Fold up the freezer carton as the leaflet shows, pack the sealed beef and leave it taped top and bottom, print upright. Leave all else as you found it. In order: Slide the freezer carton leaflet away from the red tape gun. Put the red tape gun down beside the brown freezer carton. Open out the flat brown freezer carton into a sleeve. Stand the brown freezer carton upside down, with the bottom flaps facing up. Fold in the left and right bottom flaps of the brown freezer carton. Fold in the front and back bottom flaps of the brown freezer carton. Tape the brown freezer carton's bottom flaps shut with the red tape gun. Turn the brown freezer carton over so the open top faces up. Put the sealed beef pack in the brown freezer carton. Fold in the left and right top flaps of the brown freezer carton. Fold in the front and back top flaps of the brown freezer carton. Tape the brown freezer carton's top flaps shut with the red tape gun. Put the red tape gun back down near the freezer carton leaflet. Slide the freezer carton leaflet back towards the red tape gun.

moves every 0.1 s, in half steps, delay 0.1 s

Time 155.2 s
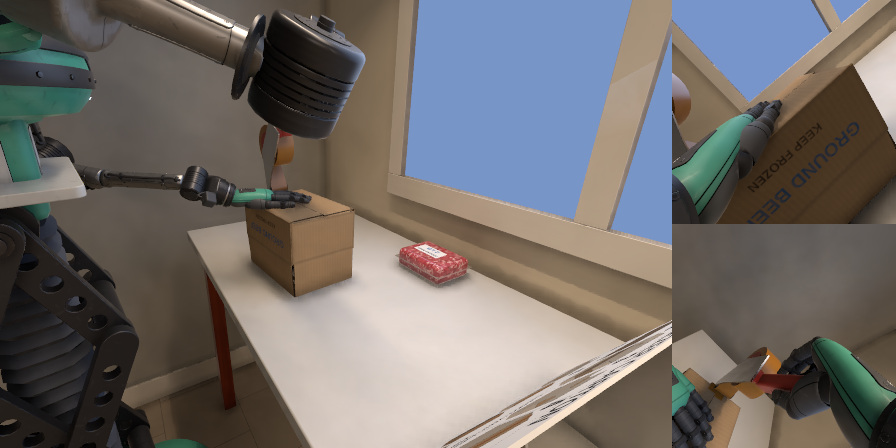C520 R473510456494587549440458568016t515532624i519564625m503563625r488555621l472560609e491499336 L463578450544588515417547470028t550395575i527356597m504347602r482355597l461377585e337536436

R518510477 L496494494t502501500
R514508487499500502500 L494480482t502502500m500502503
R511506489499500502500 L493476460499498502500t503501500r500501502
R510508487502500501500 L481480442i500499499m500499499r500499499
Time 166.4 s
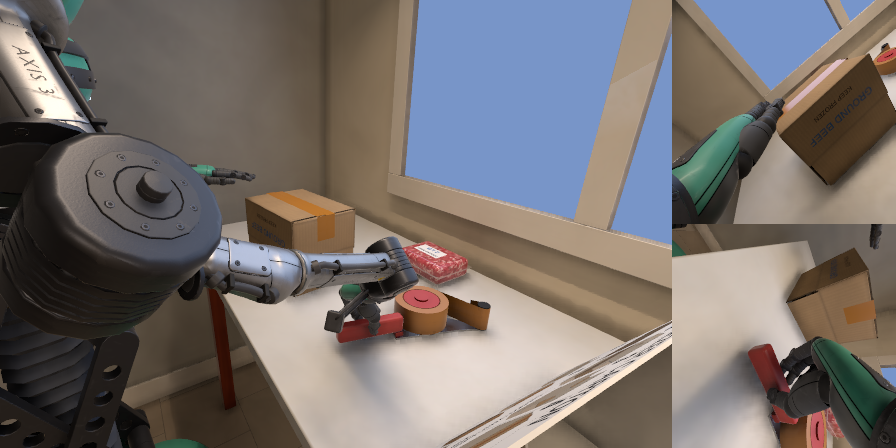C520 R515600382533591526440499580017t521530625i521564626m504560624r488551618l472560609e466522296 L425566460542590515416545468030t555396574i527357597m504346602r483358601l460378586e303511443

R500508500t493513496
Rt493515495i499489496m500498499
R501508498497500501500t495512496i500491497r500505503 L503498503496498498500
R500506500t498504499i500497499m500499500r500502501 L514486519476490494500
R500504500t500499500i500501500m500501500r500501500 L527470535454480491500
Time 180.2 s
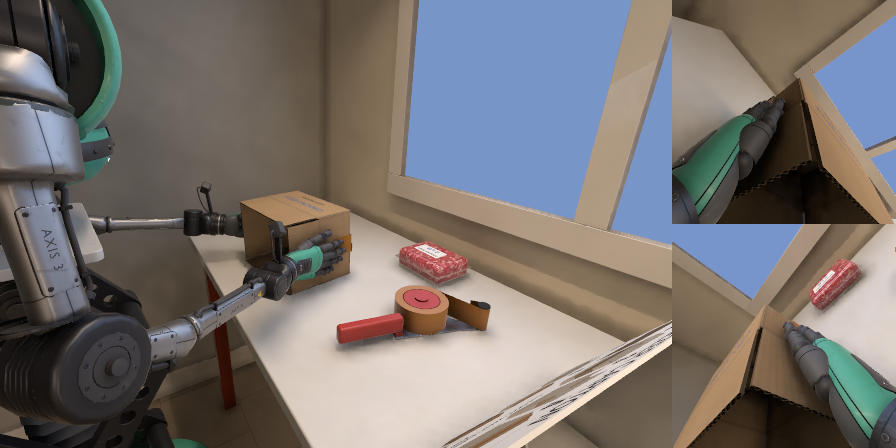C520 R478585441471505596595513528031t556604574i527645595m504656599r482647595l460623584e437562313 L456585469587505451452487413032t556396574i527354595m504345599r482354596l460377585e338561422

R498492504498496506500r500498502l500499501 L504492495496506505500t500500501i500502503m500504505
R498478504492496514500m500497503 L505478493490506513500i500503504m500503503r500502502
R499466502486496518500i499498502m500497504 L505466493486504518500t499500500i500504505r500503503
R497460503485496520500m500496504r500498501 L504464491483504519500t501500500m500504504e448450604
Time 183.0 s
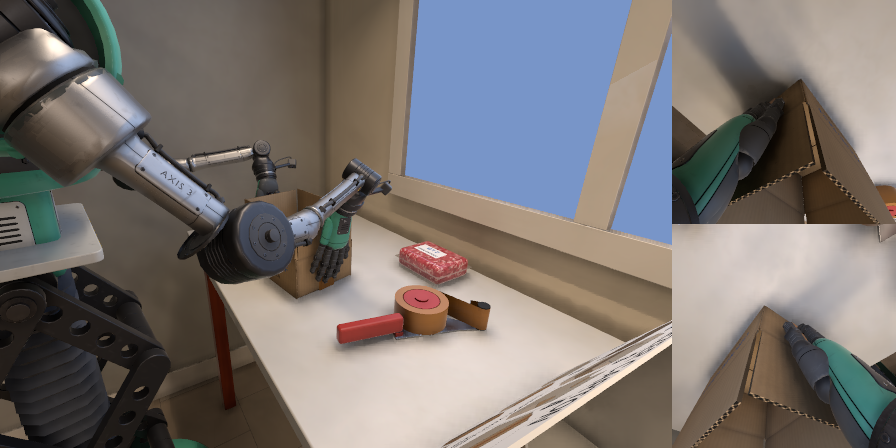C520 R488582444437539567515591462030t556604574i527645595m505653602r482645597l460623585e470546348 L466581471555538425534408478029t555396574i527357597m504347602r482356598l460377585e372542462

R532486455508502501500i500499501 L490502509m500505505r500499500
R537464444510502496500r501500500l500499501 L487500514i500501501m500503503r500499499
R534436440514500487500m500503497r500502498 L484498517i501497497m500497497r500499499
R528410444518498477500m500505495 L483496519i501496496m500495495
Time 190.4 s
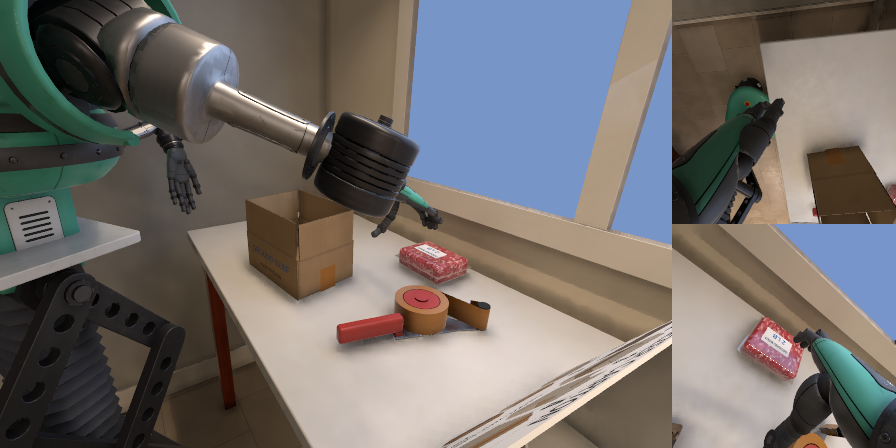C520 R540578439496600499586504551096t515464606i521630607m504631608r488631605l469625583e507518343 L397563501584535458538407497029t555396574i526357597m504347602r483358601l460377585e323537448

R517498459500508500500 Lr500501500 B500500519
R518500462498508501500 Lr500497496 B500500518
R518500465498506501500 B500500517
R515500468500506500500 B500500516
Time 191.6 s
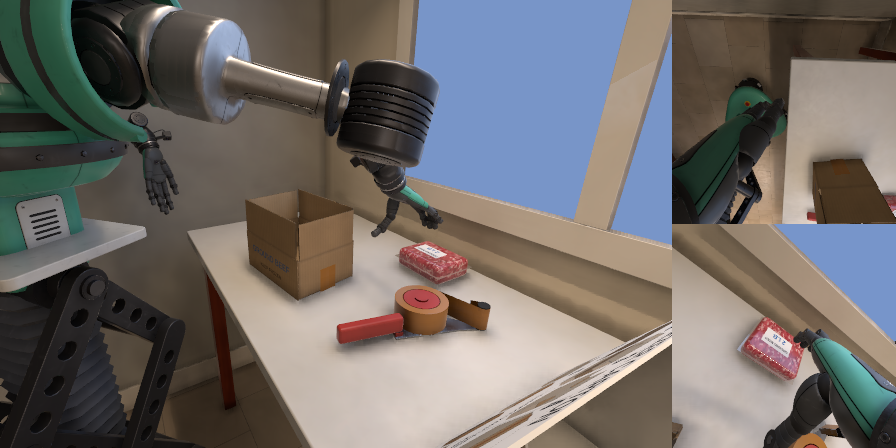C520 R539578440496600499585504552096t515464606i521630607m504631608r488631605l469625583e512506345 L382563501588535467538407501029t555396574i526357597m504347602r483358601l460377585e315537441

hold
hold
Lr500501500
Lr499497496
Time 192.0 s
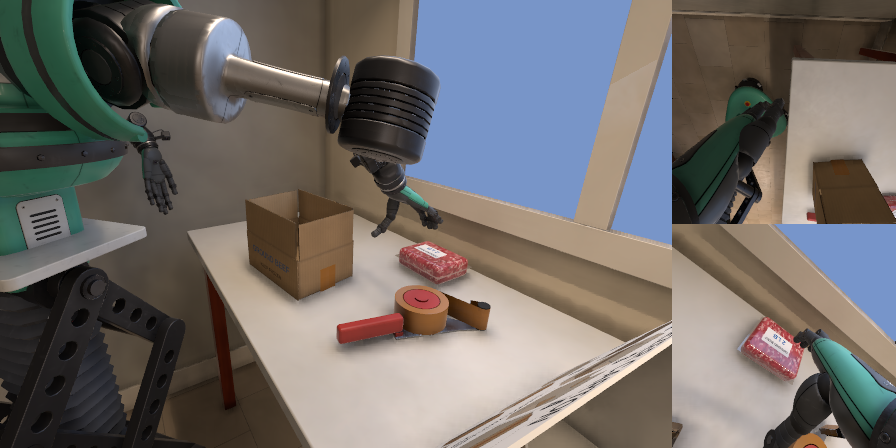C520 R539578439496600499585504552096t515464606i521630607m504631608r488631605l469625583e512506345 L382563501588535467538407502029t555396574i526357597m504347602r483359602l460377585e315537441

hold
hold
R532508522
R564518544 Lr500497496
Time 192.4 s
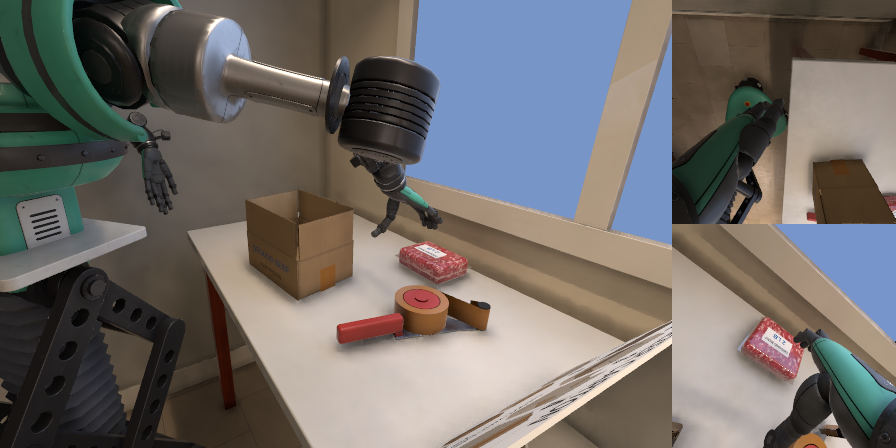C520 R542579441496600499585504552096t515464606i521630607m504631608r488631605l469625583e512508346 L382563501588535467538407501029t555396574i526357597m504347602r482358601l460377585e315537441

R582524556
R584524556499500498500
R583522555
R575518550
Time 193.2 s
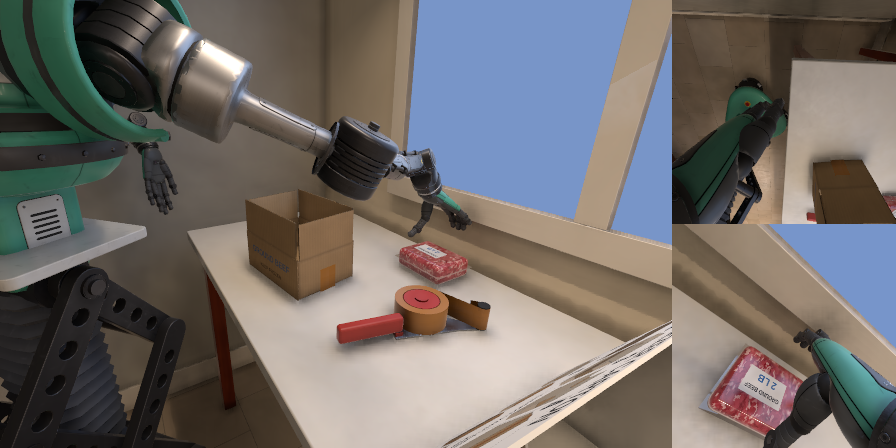C520 R565585456496600498585505552096t515464606i521630607m504631608r488631605l469625583e506522370 L382563502588535467538407502029t555396574i526357597m504347602r483358601l460377585e315537441

hold
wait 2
R502498499
hold
hold
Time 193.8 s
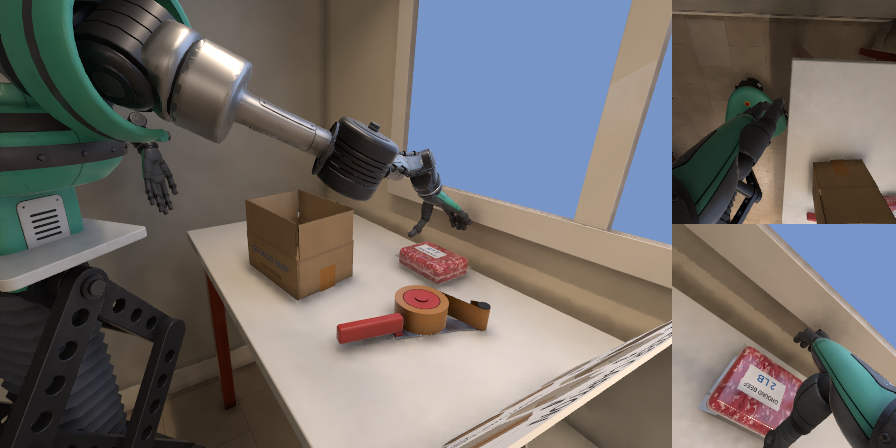C520 R565585456496600498585504552096t515464606i521630607m504631608r488631605l469625583e506522370 L382563501588535467538407502029t555396574i526357597m504347602r483358601l460377585e315537441

hold
R497536499
R496572498
R496588498498500501500
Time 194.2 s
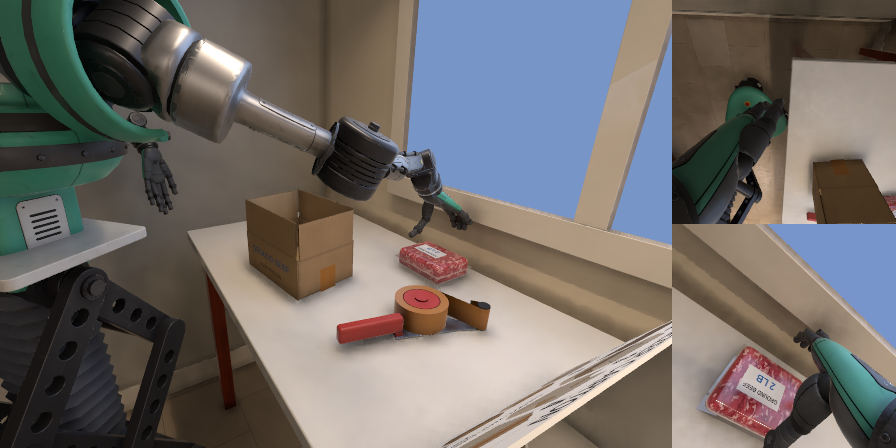C520 R565590456496600498585504552096t515464606i521630607m504631608r488631605l469625583e504524372 L382563501588535467538407501029t555396574i526357597m504347602r483358601l460377585e315537441

R499572498
R499542498
hold
R500500500
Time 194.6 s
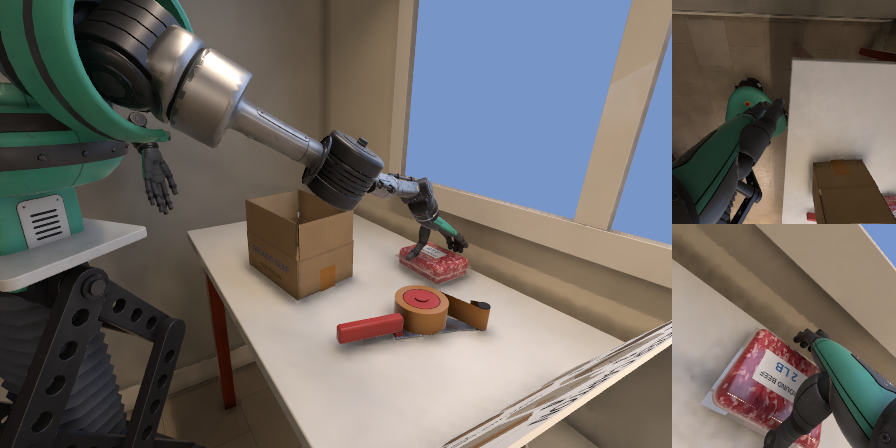C520 R564602456496600497585505552096t515464606i521630607m504631608r488631605l469625583e501527375 L382563502588535467538407502029t555396574i526357597m504347602r483358601l460377585e315537441

hold
hold
Rt500503503i500497503m500497503r500497503l501498503
Rt500504505i500495505m500495505r500495505l501496505
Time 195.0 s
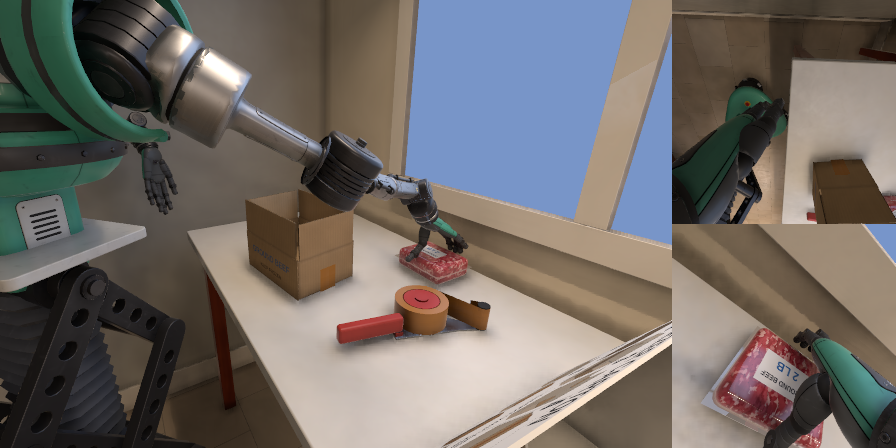C520 R564602456496600498585505552096t515464607i521629608m504630609r488630605l469625584e501527376 L382563501588535467538407502029t555396574i526357597m504347602r483358601l460377585e315537441

Ri500495505m500495505r500495505
Rt500503503i500494505m500494504r500494505l501496504
Rt500503502i500493505m500494504r500493505l501497504
Rt500504502i500493505m500494504r500493504l501497503
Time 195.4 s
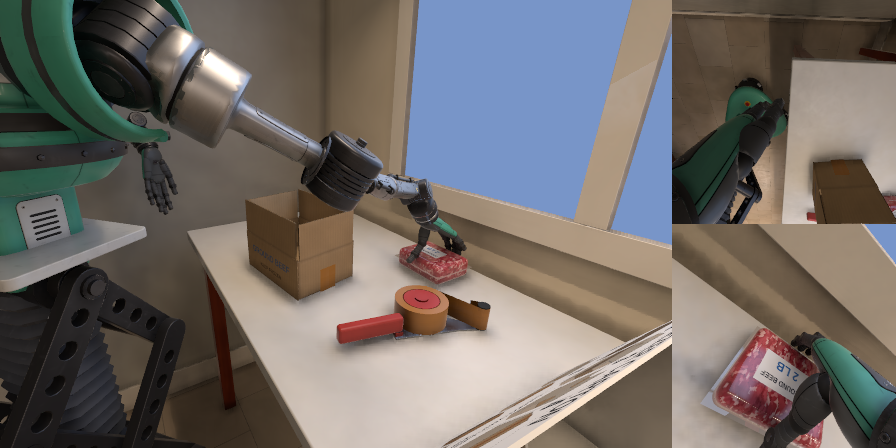C520 R564602456496600498585505552096t515469612i521622615m504623615r488623612l471619590e501527376 L382563501588535467538407502029t555396574i526357597m504347602r483358601l460377585e315537441

Rt500503502i500493505m500495504r500494504l501498502
Rt500503502i500499501m500495504r500495503l501497503
Rt500502502i500499500m500495504r500496503l500497503
Rt500503502m500495504r500495503l500497503
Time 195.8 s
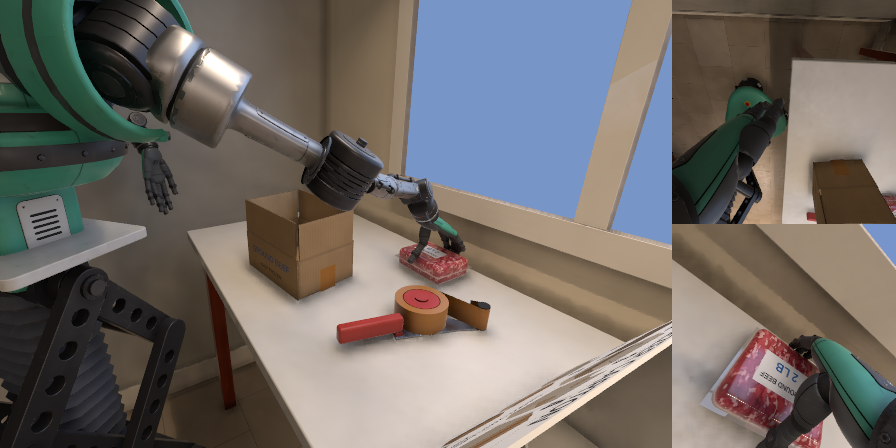C520 R565602456496600498586505552096t515473615i521620616m504616620r488616616l472616593e501527376 L382563501588535467538407502029t555396574i526357597m504347602r483358601l460377585e315537441

Rt500504503m500494504r500496503l500496504
R499500498t500505503m500498500r500501500l500495504
Rt500505502r500501499l500495504
Rt500505502m500500499l500496503
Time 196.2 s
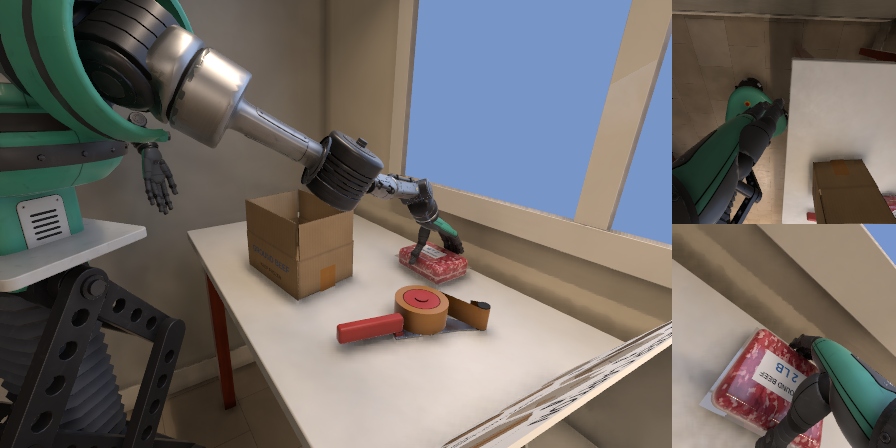C520 R564602456496600498585505552096t515479618i521619616m504614621r488615617l472611597e501527375 L382563501588535467538407502029t555396574i526357597m504347602r483358601l460377585e315537441

Rl501500500
Rt500503502l500501499
Rt501509503i500493503m500495501r500499501l500497502
Rt501522506i500486506m500491502r500497501l500499501
Rt501534505i500481506m500487502r500495502l500498502
Rr500495502
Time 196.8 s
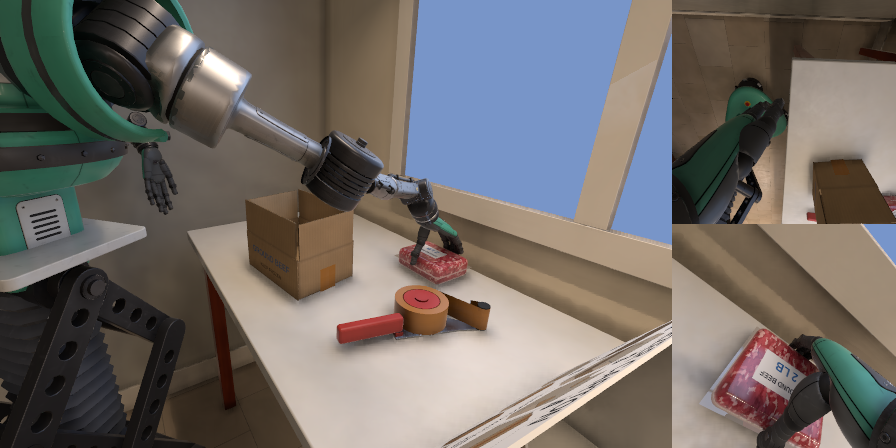C520 R564602456496600498585505552096t515483620i521616618m504613621r488614617l472611597e501527375 L382563501588535467538407502029t555396574i526357597m504347602r483358601l460377585e315537441

Rm500487502l500494504
Rr500495502
hold
R500498500l500497502 Lr500501500
R497484499 Lr500497496
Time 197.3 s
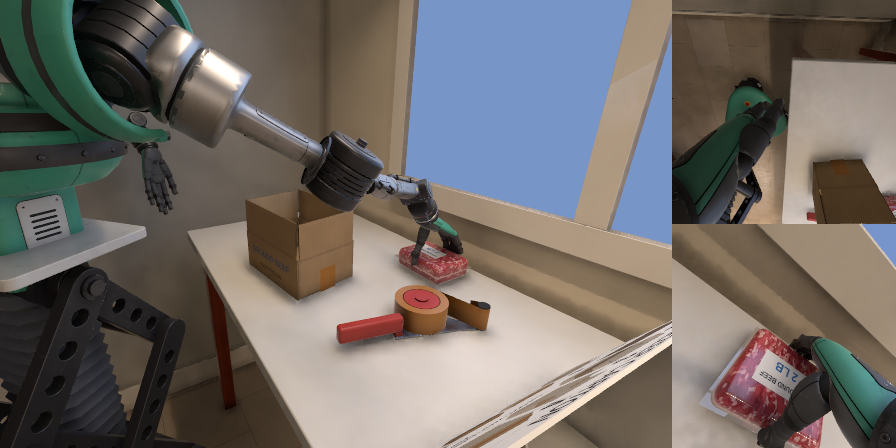C520 R565602456497600498585504552096t515485620i521614618m504613622r488613618l472610598e501527375 L382563501588535467538407502029t555396574i526357597m504347602r483358601l460377585e315537441

R496464501
R485430503
R471402500t497531505i500486505e531464453
R462382497
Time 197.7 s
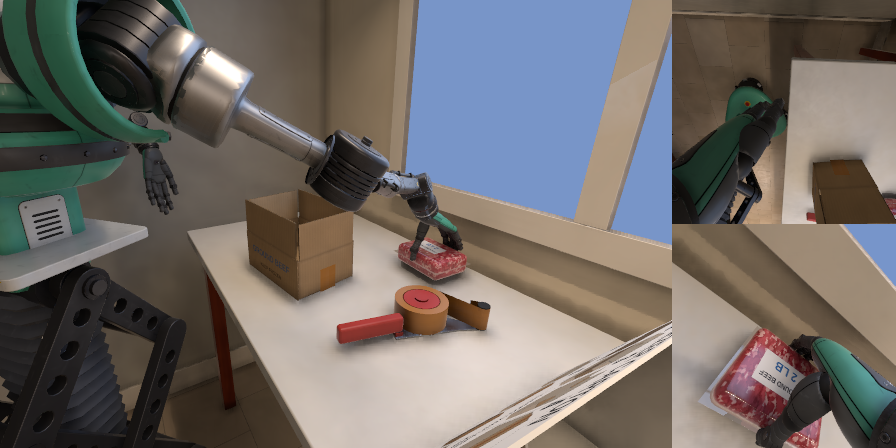C520 R563594456496600497585505552096t517485620i521614618m504613622r487613618l472610599e505524369 L383563502588535467538407502029t555396574i526357597m504347602r483358601l460377585e315537441

R460380498
R461384500
R460394501
R458394502
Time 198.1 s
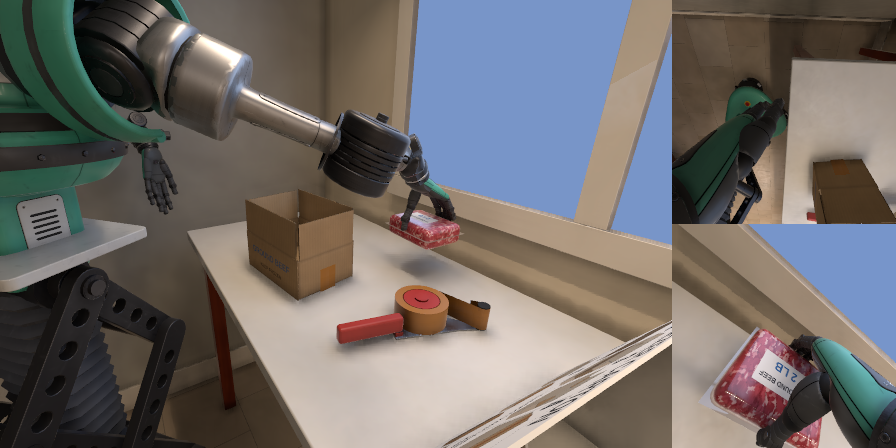C520 R554573455496600498586504552096t516485620i521614618m504613622r487613618l472610599e509516362 L382563501588535467538407502029t555396574i526357597m504347602r483358601l460377585e315537441

R448398502t496531504
R432408500500498500500
R417424499500496500500
R405446499500494500500t496530504m501486502r501495502l500497502
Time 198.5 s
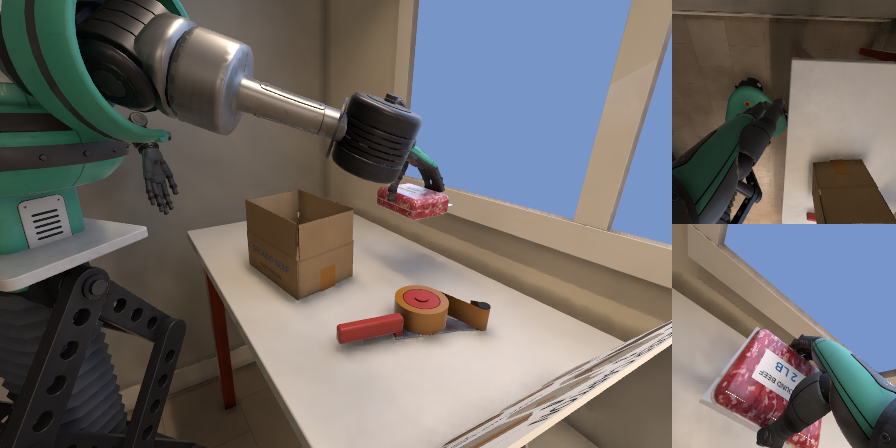C520 R543555456496600497585504552096t516485621i521615618m504613622r487613618l472610599e511512359 L383563502588535467538407502029t555396574i526357597m504347602r483358601l460377585e315537441

R398462499501494502500
R393478500501494502500e501500497
R392484498500494500500r501493502e499502506
R391486497500492500500e496508512
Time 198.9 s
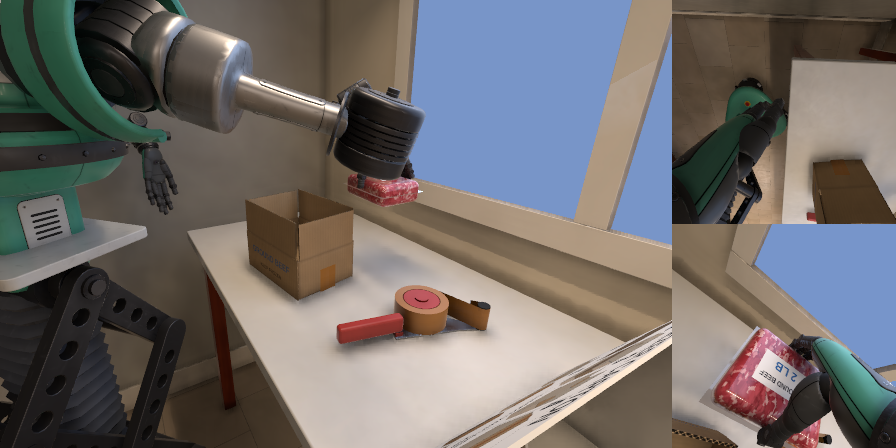C520 R522550456496600498583504555096t515486621i521615618m504613622r488614618l472609599e511512358 L383563502588535467538407502029t555396574i526357597m504347602r483358601l460377585e315537441

R391486497500492500500e494514519
R392488498500494500500e491522526
R393490500501494502500e488526535
R393490500499492503500e484528540
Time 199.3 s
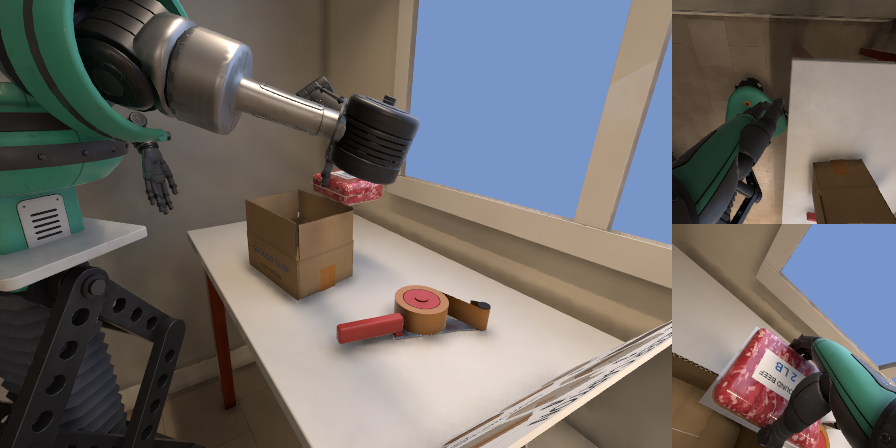C520 R500549455497600498581504559096t515486621i521615618m504613622r488613618l472609599e510516363 L383563502588535467538407502029t555396574i526357597m504347602r483358601l460377585e315537441

R393490500498492501500e481530547 Lr500501500
R393486500500494500500e476530553 Lr499497496
R400488498500494500500e474528554
R434488499t496529503l501497502
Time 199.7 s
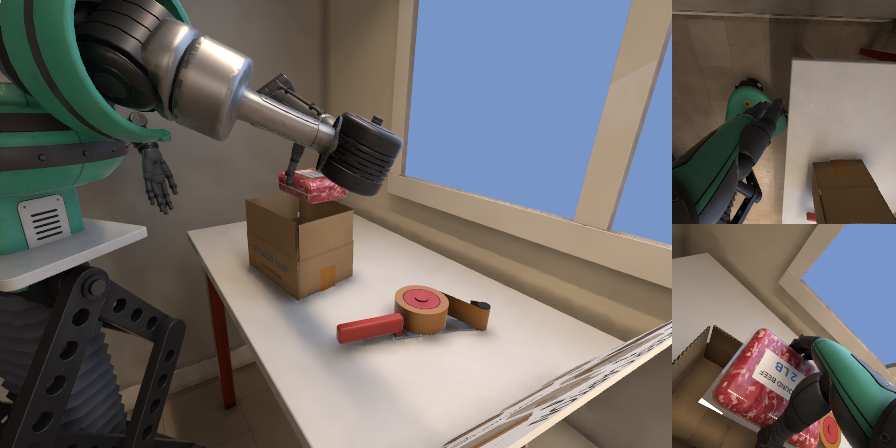C520 R479548455497600497578504563096t515486621i521615618m504613622r488613618l472608599e505522373 L383563502588535467538407502029t555396574i526357597m504347602r483359603l460377585e315537441

hold
R499494498 Lr500497496
hold
Rt496528503m500484502l500499501
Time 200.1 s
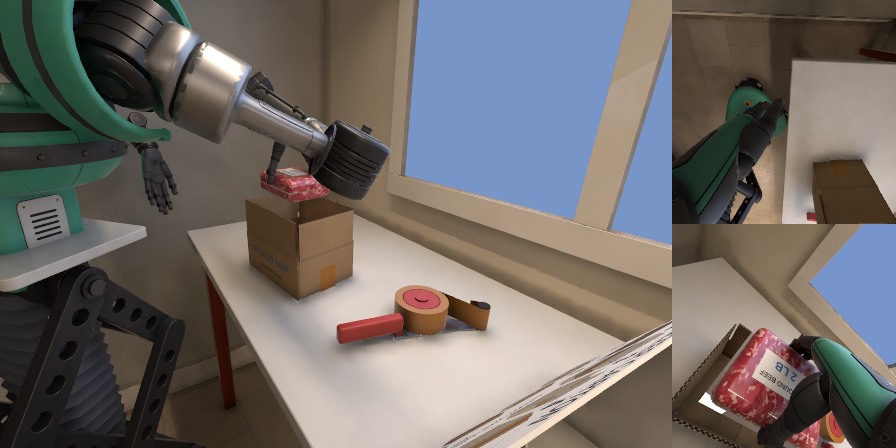C520 R473548455497600497577504564096t515486621i521615618m505614622r488614618l472608600e504523374 L382563502588535467538407502029t555396574i526357597m504347602r482358601l460377585e315537441

hold
R497492499
R497492499
R497492499
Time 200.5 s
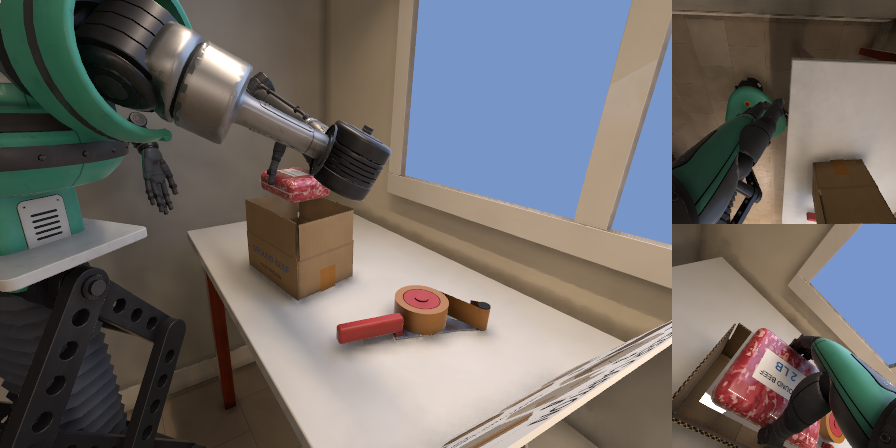C520 R473548455496600497577505564096t515486621i521615617m504614622r488614618l472608600e504523375 L382563502588535467538407502029t555396574i526357597m504347602r483358601l460377585e315537441

hold
hold
R498522497
R497554495
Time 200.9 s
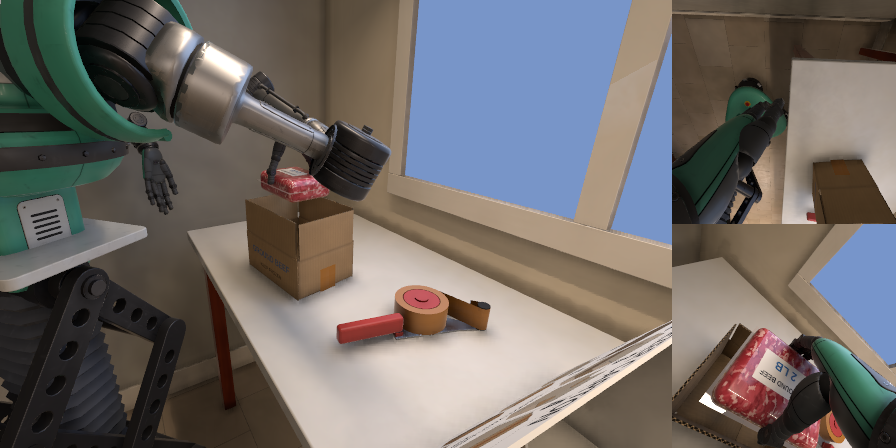C520 R473549455496600497577505564096t515486621i521615617m504614622r488614618l472608600e504524374 L382563502588535467538407502029t555396574i526357597m504347602r483358601l460377585e315537441

R497574495
R499574498t496527503i500484506m500483503r500492503l500499500
R502574499
R499574498
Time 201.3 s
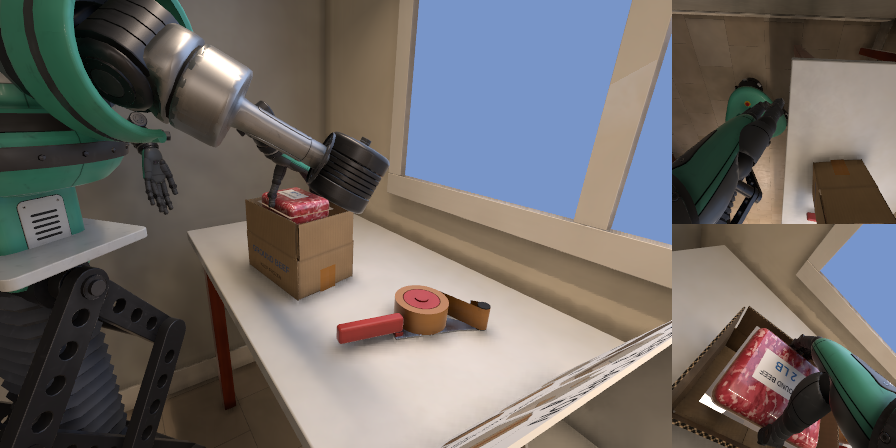C520 R473566455496600497577505564096t515486621i521615618m504614622r488614618l472607600e503528370 L383563502588535467538407502029t555396574i526357597m504347602r483358601l460377585e315537441

R498574497e495514486
R498574497t496526503r501491503l499502499e493514490
R501574497e490516490
R499572498e487520492
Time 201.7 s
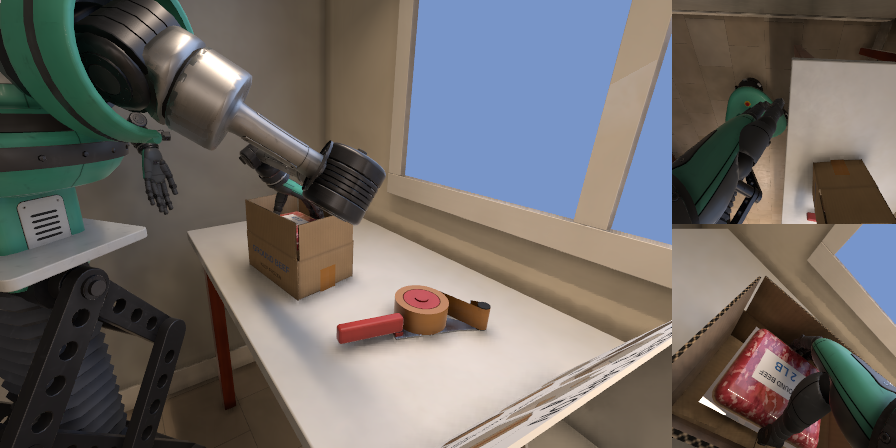C520 R473583455496600497577505564096t515486621i521615618m504614622r488614618l472608600e501532367 L382563502588535467538407502029t555396574i526357597m504347602r483358601l460377585e315537441

R499566498e487518495
R497560499e489518498
R499542498e492512498
R499528498e494508499
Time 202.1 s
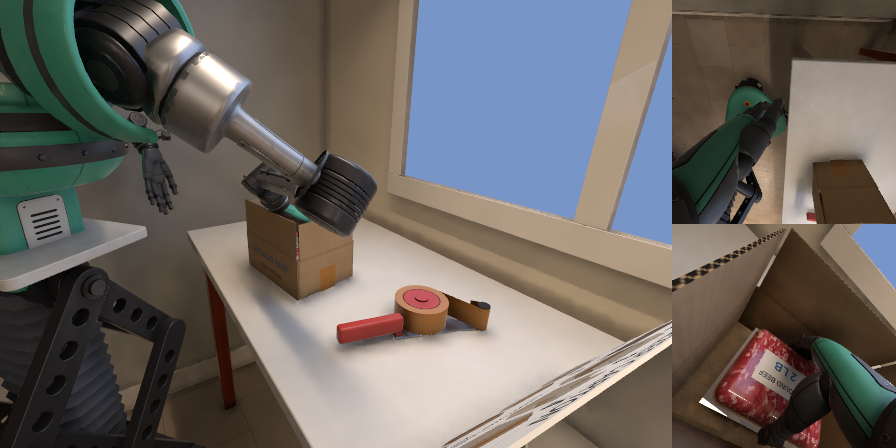C520 R472597455496600497577505564096t515486621i521615618m504614622r488614618l472608600e498535367 L382563502588535467538407502029t555396574i526357597m504347602r483358601l460377585e315537441

R499510498
hold
hold
Rr500490503
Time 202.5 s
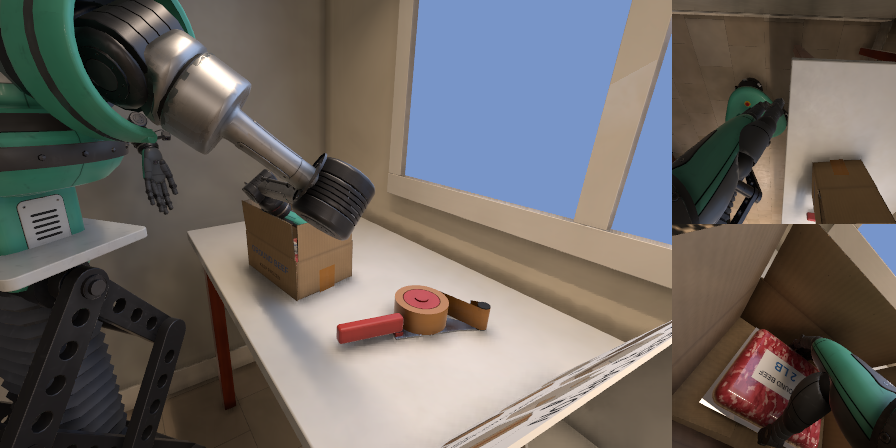C520 R473599455496600497577505564096t515486621i521615618m504614622r488614618l472609599e498536367 L382563502588535467538407502029t555396574i526357597m504347602r483358601l460377585e315537441

R499496498
R499500498
R499506498
R499506498
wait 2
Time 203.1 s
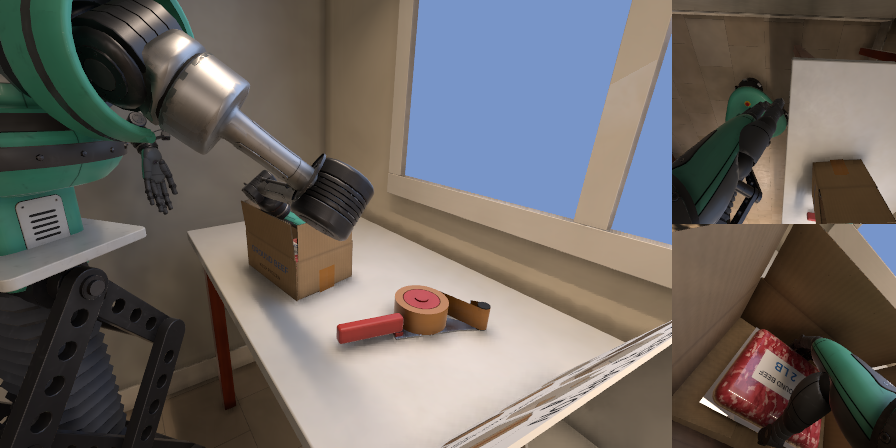C520 R472599455496600497577505564096t515486621i521615618m504614622r487614618l472609599e498536367 L382563501588535467538407501029t555396574i526357597m504347602r483358601l460377585e315537441

hold
R500496500t497525503r501490503
hold
R501496502
hold
R499494498
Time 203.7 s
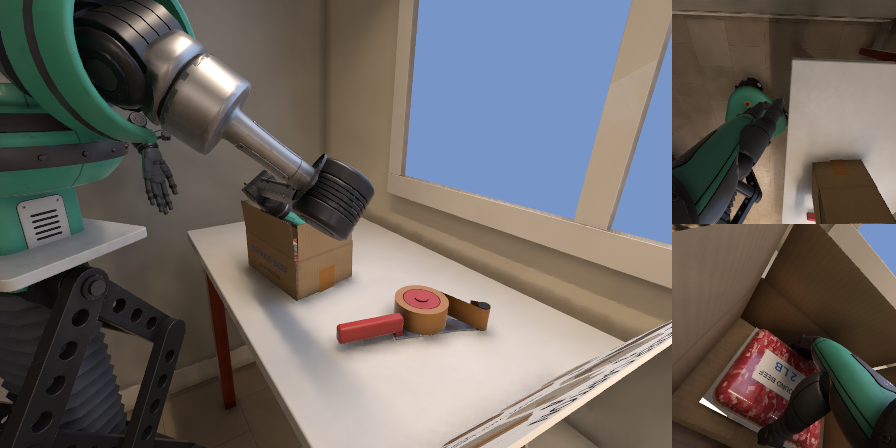C520 R473599455496600497577505564096t515486621i521615618m504614622r488614618l472609599e498536367 L382563501588535467538407502029t555396574i526357597m504347602r483358601l460377585e315537441

hold
hold
hold
hold
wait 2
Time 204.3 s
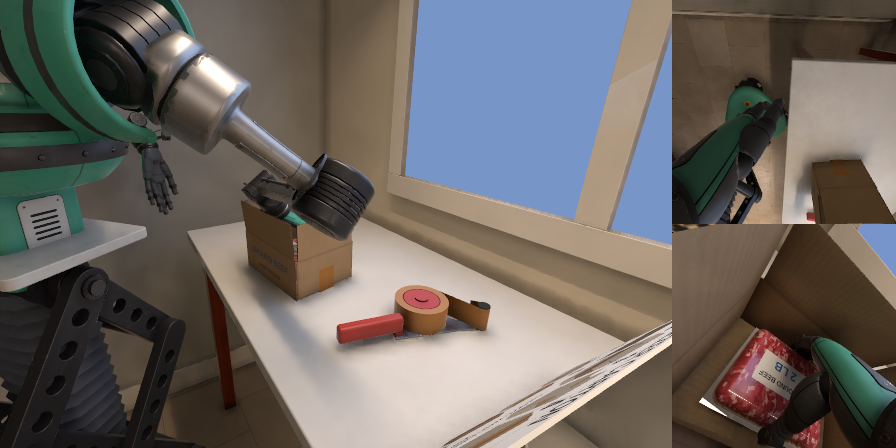C520 R472599455496600497577505564096t515486621i521615618m504614622r488614618l472609599e498536366 L382563502588535467538407502029t555396574i526357597m504347602r483358601l460377585e315537441

hold
R499498498t497519503i500487504m501486502r501491503
Rt499507502i500495502m500495501r500497501
Rt500499500i500501500m500501500r500501500 Lr500501500
Rt500499499i500501499m500501499r500501499l500502499 Lr500497496
Rt500500499i500502498m500502498r500502498l500502498
Rt500500499i500502498m500502498r500503498l500503497
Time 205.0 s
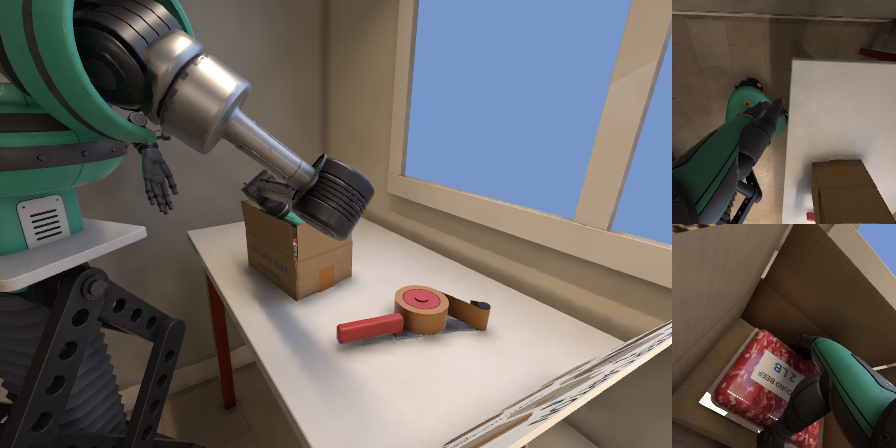C520 R472599455496600497577505564096t515483620i521617617m504616621r488615617l472609599e498536366 L382563501588535467538407502029t555396574i526357597m504347602r483359602l460377585e315537441

Rt500496498i500505496m500506495r500506496l500506495
Rt502491496i500504498
Rt500492496m500503497r500503498
Rt497496498i500499502l500504497
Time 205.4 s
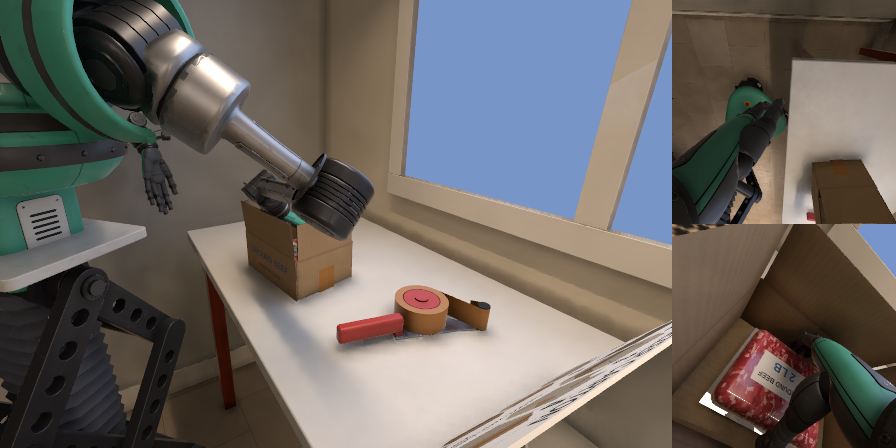C520 R472599455496600497577505564096t516475616i521622614m504621616r488621613l472613596e498536366 L382563501588535467538407502029t555396574i526357597m504347602r483358601l460377585e315537441

Rt499499499m500499501l499504497
Ri500498502r500499500
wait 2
R500504500
R500500500
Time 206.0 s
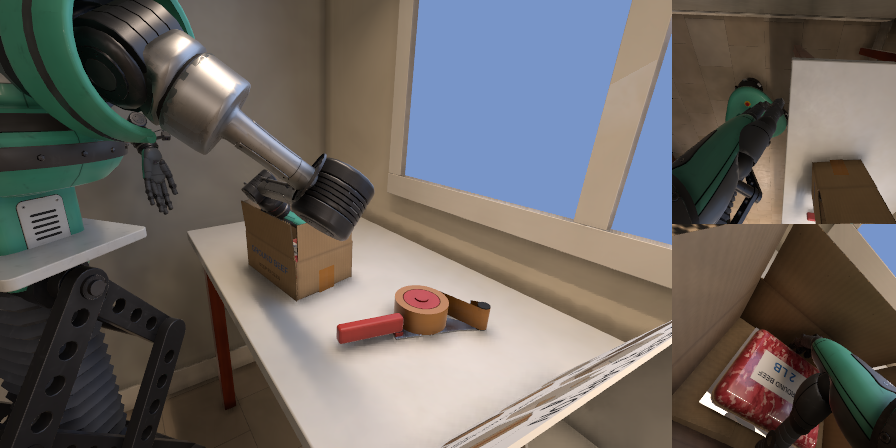C520 R472599455496600497577505564096t515474615i521619616m504620617r488620613l472616594e498536366 L382563501588535467538407502029t555396574i526357597m504347602r483358601l460377585e315537441

R500460500
R500412500
R502384499
R503380498
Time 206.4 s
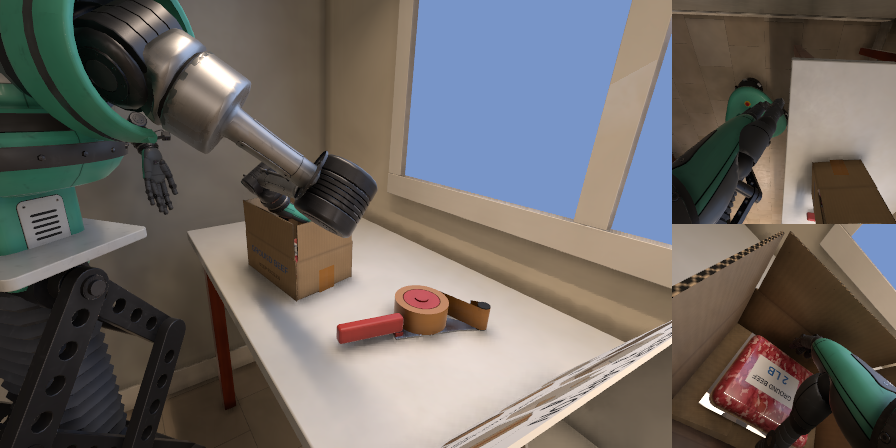C520 R472588455496600497577505564096t515474615i521619616m504620617r488620613l472616594e500533367 L382563501588535467538407502029t555396574i526357597m504347602r483358601l460377585e315537441

R502380499e518466516
R501380502e517464522
R499380503499496498500
R499388503497488499500 Lr500501500
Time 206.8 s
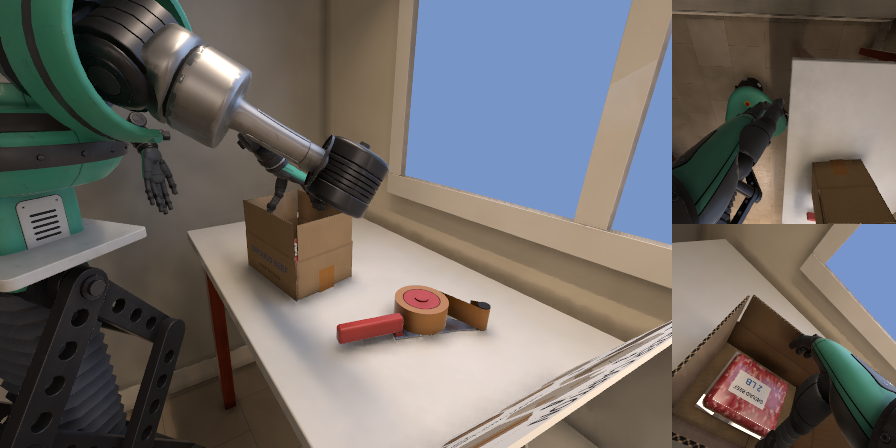C520 R473563455497600498577504564096t515474615i521619616m504620617r488620613l472616594e504526370 L382563501588535467538407502029t555396574i526357597m504347602r483358601l460377585e315537441

R503424508496462501500 Lr500497496
R508466512494434499500
R511494512494420499500 Lr499495494
R512500514494416499500
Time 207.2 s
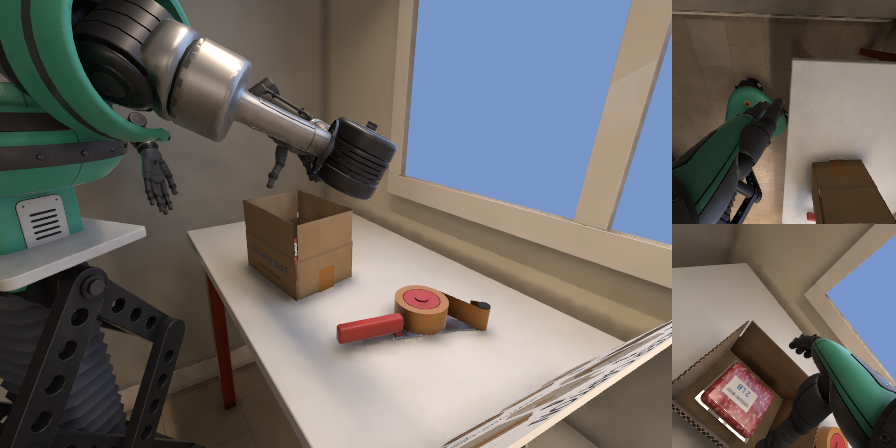C520 R473551456499600494552506585096t515474615i521619616m504620617r488620613l472616594e508519367 L382563501588535467538407502029t555396574i526357597m504347602r483358602l460377585e315537441

R510502515496416501500
R510500515496416501500
R510502515496416501500 Lr500501500
R510500515496416501500 Lr500497496
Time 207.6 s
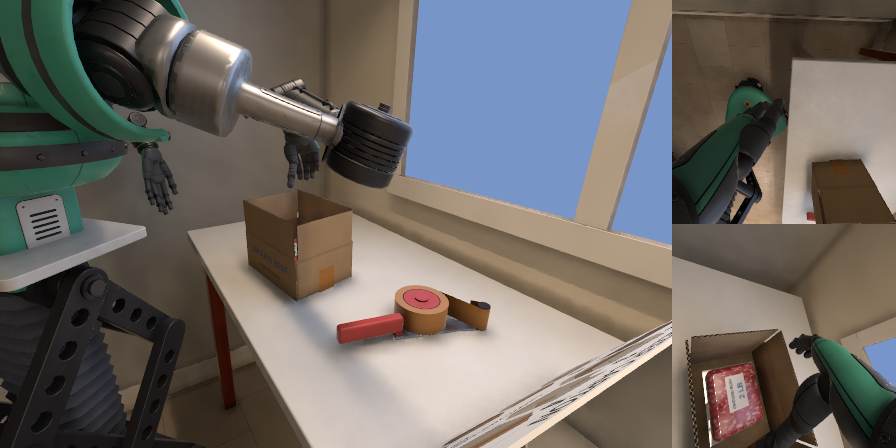C520 R476551459504599490495510599096t515474615i521619616m504620617r488620613l472616594e510515364 L382563501588535467538407502029t555396574i526357597m504347602r482358601l460377585e315537441

R510502515496418501500
R510502515494418499500
R510502515494416499500
R509500513494416499500
